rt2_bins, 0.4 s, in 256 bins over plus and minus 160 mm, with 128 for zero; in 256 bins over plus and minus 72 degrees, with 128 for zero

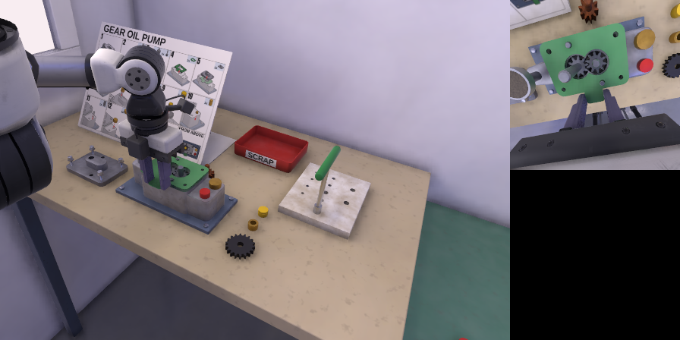R 534 67 88, 3 0 -100, 1 -100 0, 31. Base. Camera 124 -336 517, 74 34 -58, 46 -88 7

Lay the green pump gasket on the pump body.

0 128 128 126 128 128 128 189 128 128 128
